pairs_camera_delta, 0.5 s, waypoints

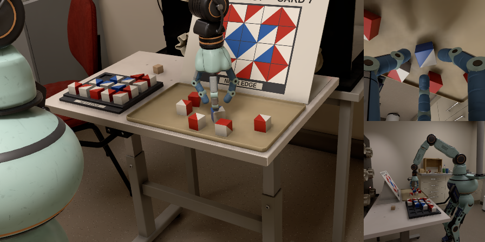R 88 -52 1266, 10 89 45, 82 19 -55, 46, tips 0 -31 146, 27 15 147, -27 15 146. Base. Camera 1312, -9 -89 -45

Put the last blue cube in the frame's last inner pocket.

position x=+2 y=+21 z=+11 rotation rx=+0.1 ry=+0.6 rz=+0.3 thumb thumb_x=+0 thumb_y=+0 thumb_z=+0 index index_x=+0 index_y=+0 index_z=+0 middle middle_x=+0 middle_y=+0 middle_z=+1 | base forward=+0 left=+0 turn_left=+0.0
